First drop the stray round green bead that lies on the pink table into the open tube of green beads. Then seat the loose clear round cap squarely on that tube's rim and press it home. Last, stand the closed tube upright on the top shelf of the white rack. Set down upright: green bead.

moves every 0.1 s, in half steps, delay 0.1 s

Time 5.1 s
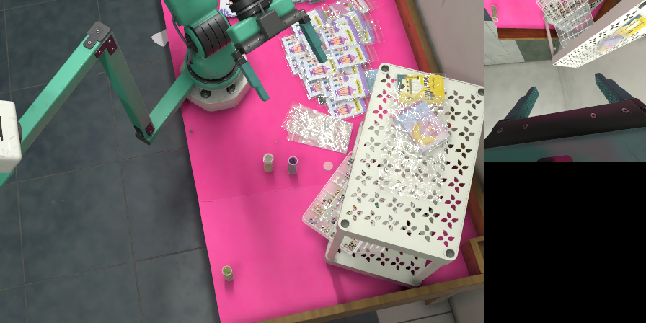C569 R514730375548557433583497556110

hold
R489520502508502506500
R472552505520508514500
R453588508533514523500
R438614512545518530500
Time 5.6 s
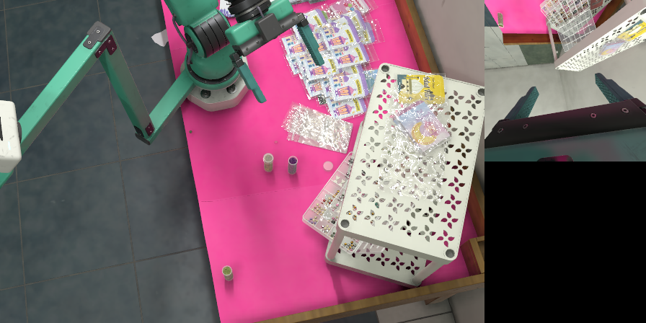C569 R512734375544562435584497554110

R428628515553520533500
R424636517557522533497
R423636519559524532500
R423634519560526530496
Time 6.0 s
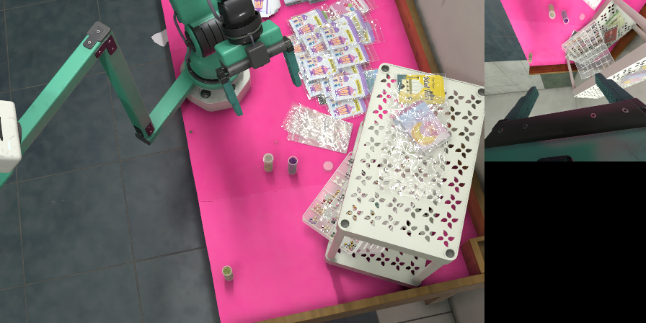C569 R501754378525584452590498544108

R423630519559526527500
R425628520560528525500
R425626523561528521500
R426624521561530518500
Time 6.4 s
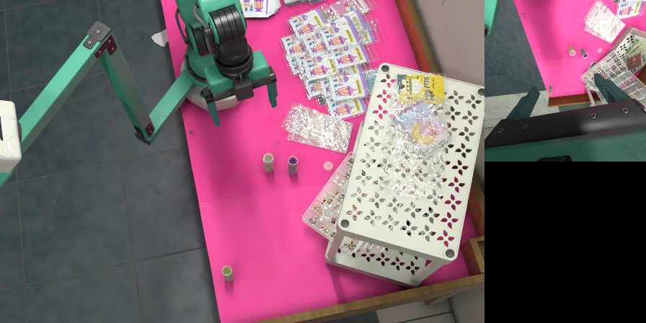C569 R490775381507598479595499530106

R428622522562530517500
R429620524562530512497
R436620525562530509507
R443620528560532505500
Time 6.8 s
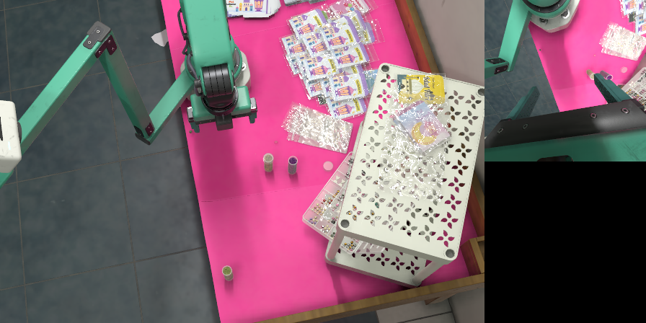C569 R478794384498599513599500514103

R453622533554530504500
R456622538548528502500
R466620542539524500500
R474614548530520499500
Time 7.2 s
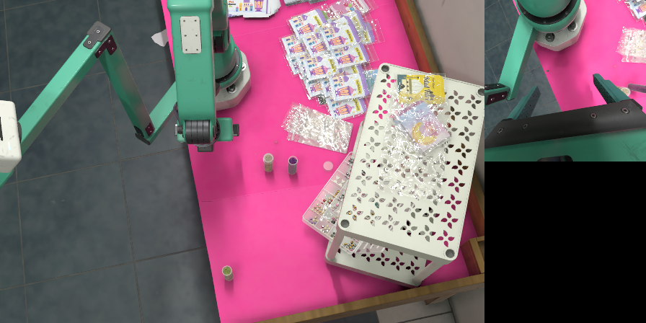C569 R470813389501591542600500498103

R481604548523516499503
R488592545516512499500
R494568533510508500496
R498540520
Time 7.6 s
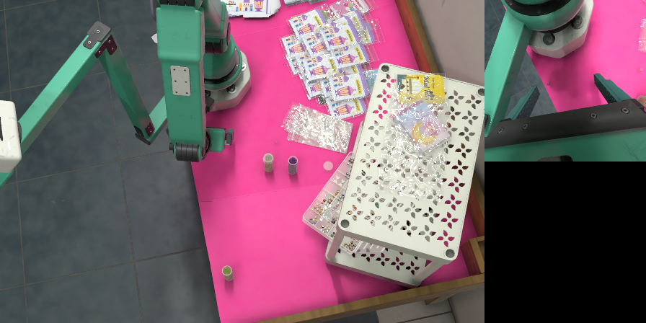C569 R466830397506584553599500489106

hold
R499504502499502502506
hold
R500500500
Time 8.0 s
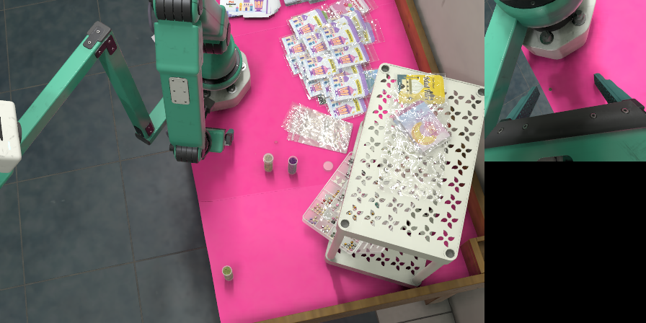C569 R466833398507584554599500487106

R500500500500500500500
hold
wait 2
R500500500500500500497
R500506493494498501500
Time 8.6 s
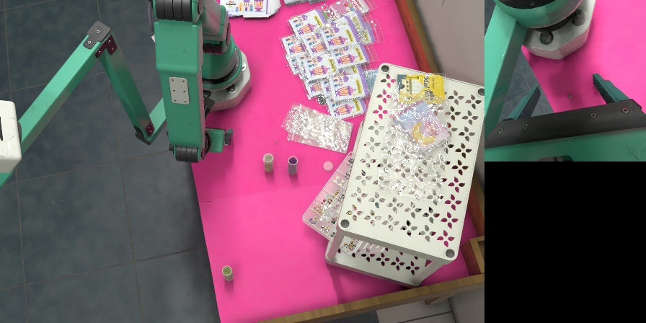C569 R466833398507584554599500487102

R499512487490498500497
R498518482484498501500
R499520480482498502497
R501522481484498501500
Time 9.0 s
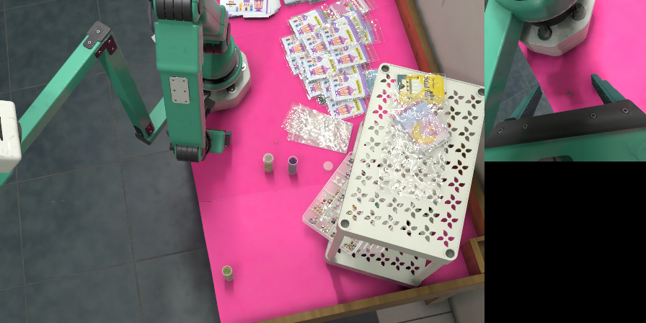C569 R466835397506586551599500487096

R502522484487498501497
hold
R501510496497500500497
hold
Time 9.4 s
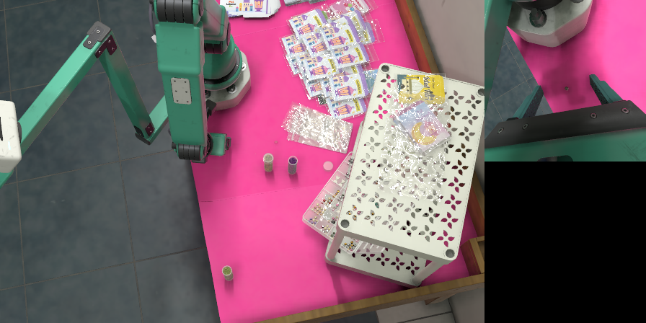C569 R466838394505590544599500489090

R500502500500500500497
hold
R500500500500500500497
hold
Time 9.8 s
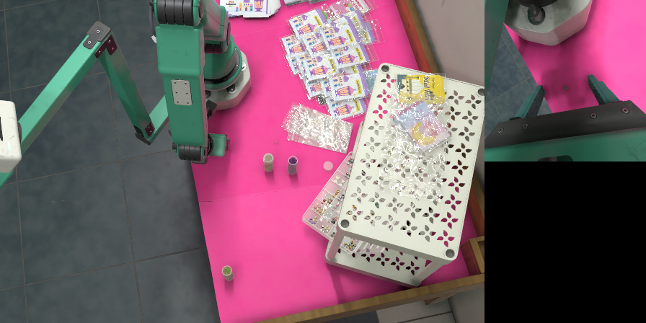C569 R466839394505590544599500489084

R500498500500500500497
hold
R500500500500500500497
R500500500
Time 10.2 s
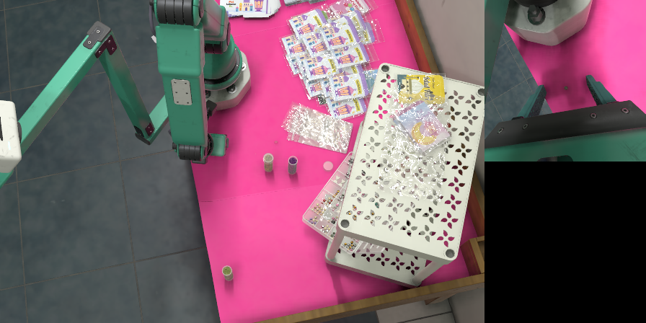C569 R466838394505590544599500489078

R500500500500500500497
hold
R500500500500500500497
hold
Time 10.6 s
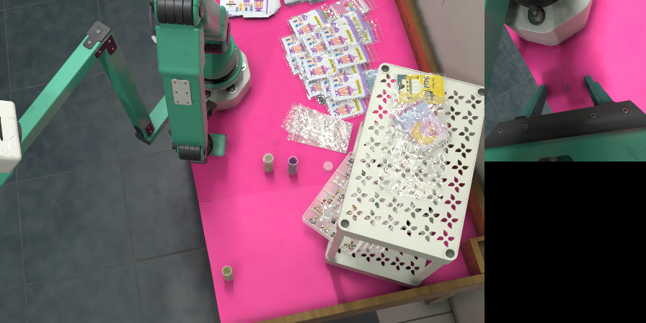C569 R466838394505590544599500489072

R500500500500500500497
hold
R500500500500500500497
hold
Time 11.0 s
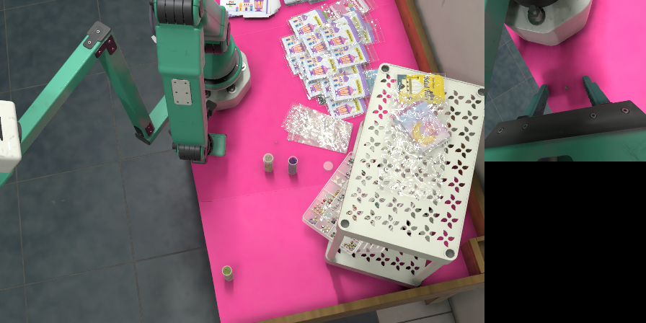C569 R466838394505590544599500489066

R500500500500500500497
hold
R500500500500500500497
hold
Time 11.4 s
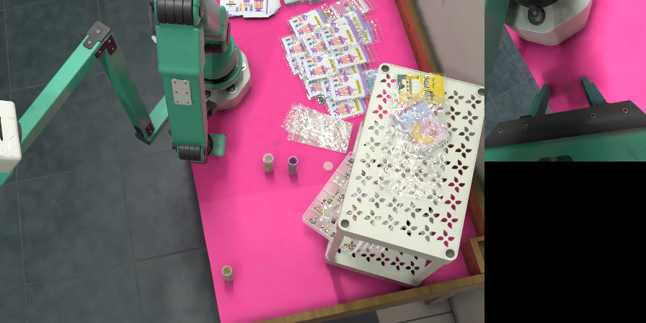C569 R466838394505590544599500489060

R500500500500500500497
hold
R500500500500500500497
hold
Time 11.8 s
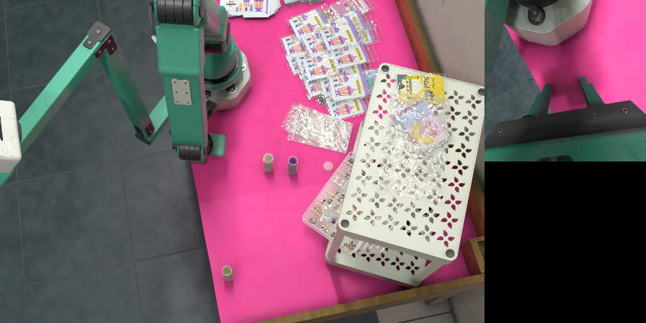C569 R466838394505590544599500489054

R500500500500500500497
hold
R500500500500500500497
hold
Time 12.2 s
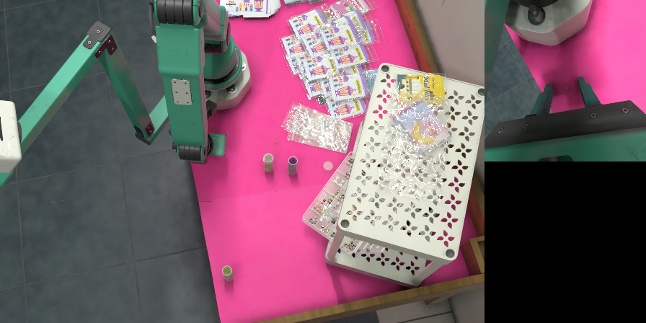C569 R466838394505590544599500489045

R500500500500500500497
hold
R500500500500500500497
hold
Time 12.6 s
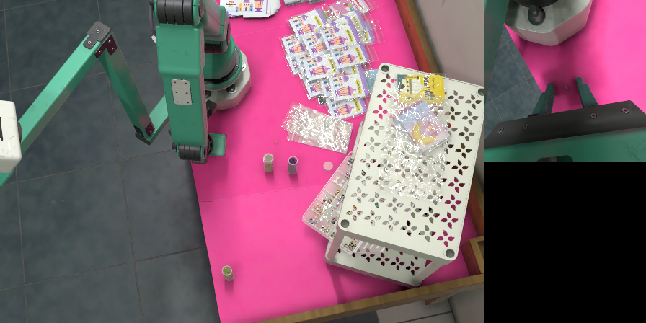C569 R466838394505590544599500489042

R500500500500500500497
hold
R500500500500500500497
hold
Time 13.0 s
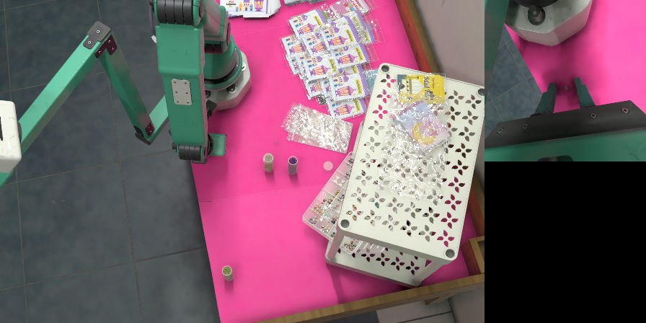C569 R466838394505590544599500489036

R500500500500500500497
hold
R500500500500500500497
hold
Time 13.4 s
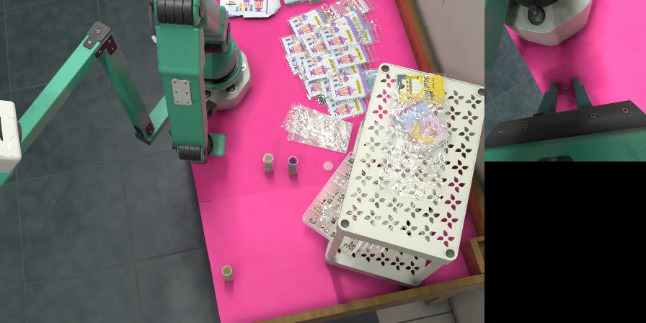C569 R466838394505590544599500489030

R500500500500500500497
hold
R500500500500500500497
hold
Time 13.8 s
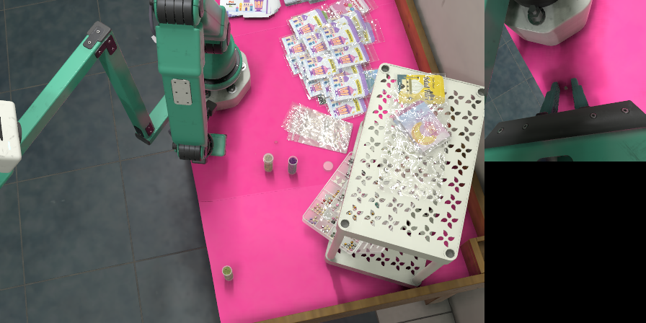C569 R466838394505590544599500489024

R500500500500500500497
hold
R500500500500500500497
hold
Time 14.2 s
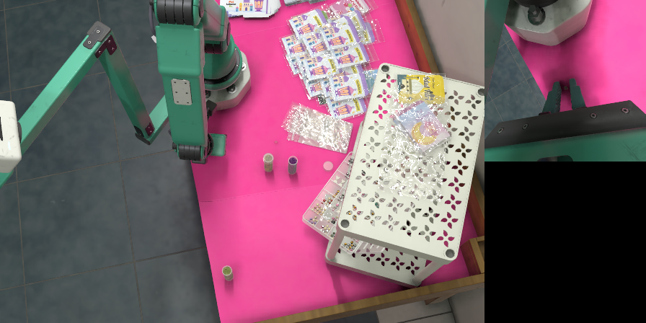C569 R466838394505590544599500489018

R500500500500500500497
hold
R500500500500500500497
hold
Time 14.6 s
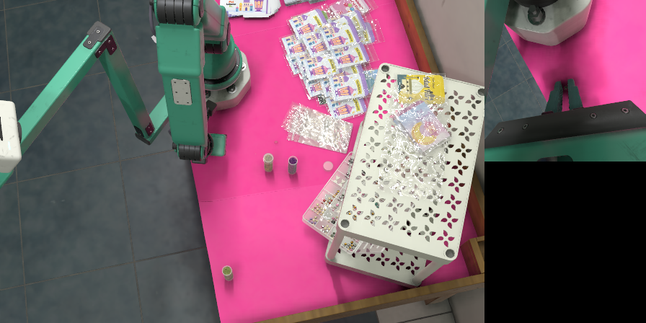C569 R466838394505590544599500489012

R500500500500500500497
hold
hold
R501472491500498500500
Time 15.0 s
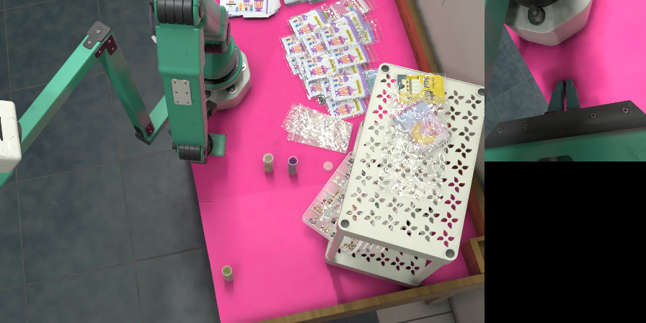C569 R466838394505590544599500489006

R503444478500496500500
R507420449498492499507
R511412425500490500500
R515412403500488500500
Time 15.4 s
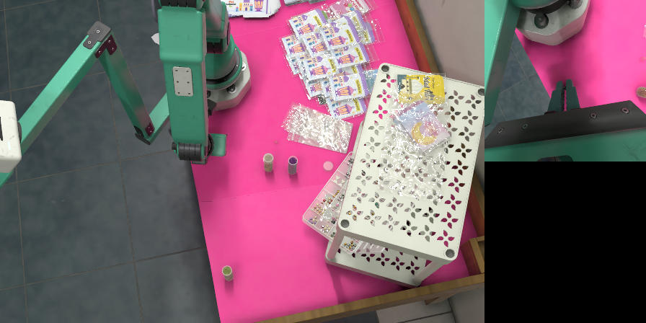C569 R467830390504590543600500491006

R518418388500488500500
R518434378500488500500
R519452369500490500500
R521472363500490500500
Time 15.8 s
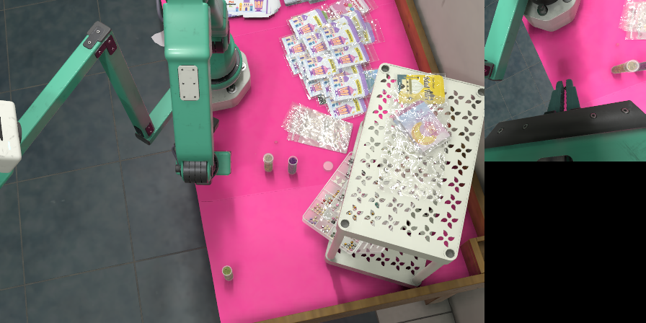C569 R470818372501590544600500498006

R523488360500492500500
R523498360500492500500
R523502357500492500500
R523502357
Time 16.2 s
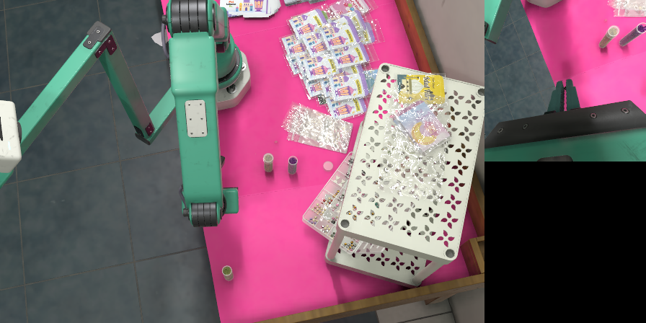C569 R473815350499590544600500502006

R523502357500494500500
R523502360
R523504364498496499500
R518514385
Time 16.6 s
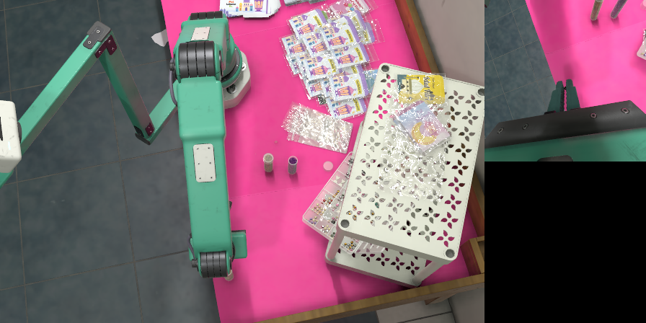C569 R477815328498589545600500505006

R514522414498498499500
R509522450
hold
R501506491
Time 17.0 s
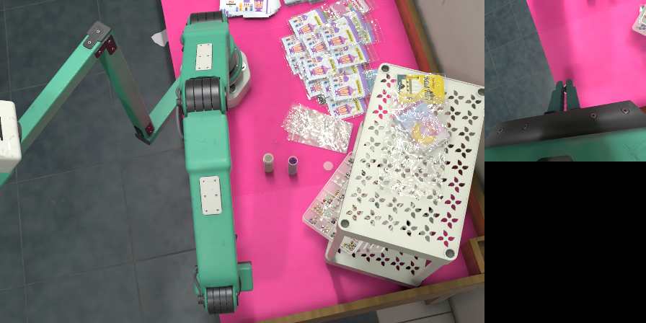C569 R479818315497590544600500506006

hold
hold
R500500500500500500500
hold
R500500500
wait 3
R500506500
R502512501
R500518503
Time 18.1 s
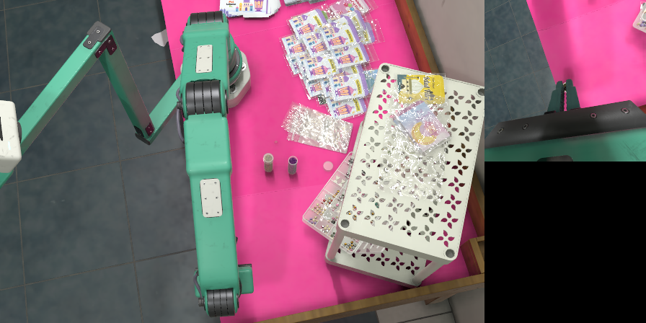C569 R479818314497590544600500507006

R502518504500500500514
R500512503500500500510
R502506501
hold
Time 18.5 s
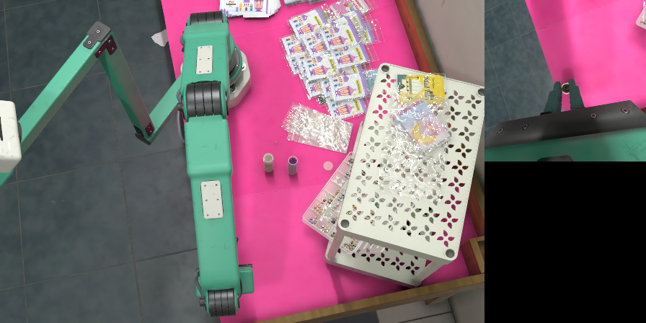C569 R479821314497590544600500507020

hold
hold
hold
hold
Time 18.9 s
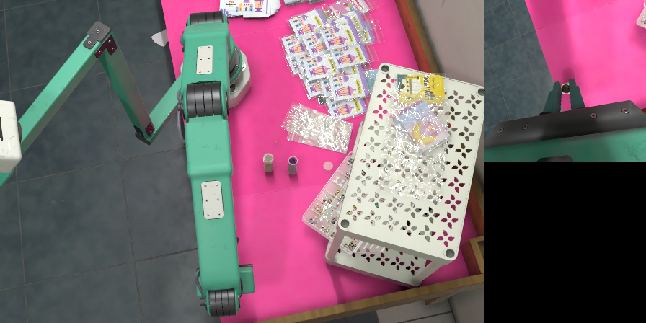C569 R479821314497590544600500507016

hold
hold
hold
hold
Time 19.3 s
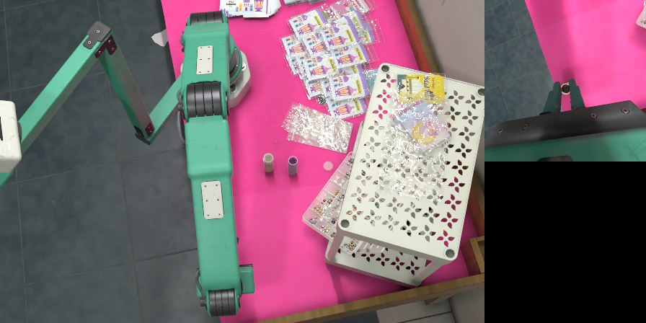C569 R479821314497590544600500507016

hold
hold
hold
hold
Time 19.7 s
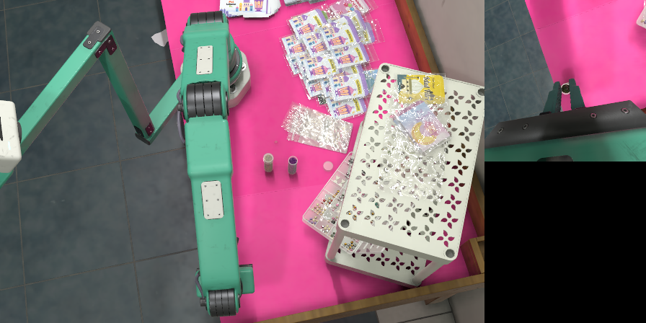C569 R479821314497590544600500507016

hold
hold
hold
hold
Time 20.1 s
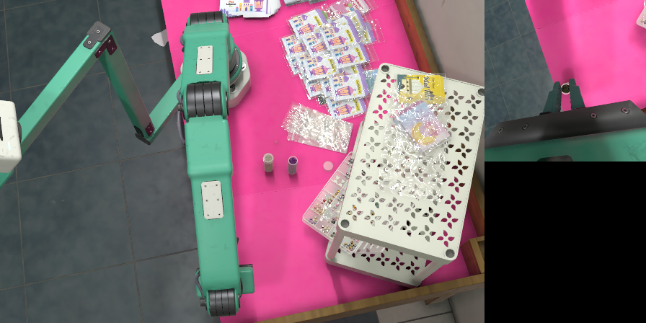C569 R479821314497590544600500507016

hold
hold
hold
R508472516496498499508
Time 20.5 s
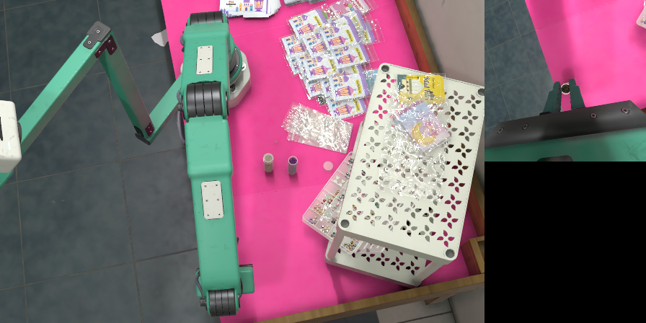C569 R479821314497590544600500507016

R520448531491494499511
R541446556484488498500
R559466576478482497500
R577488596471476496503
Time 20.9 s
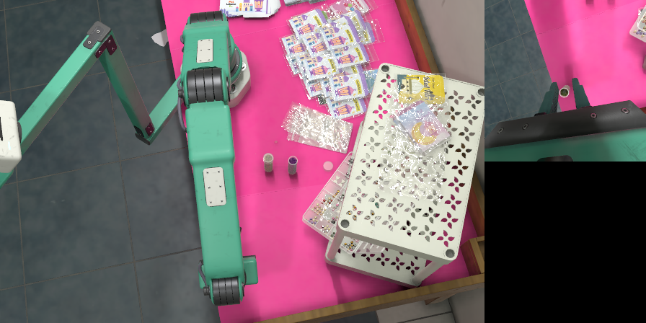C569 R482816318496592540600500509027

R591496611466470493500
R599498619460466491500
R605498625459462488500
R605498628459458486505
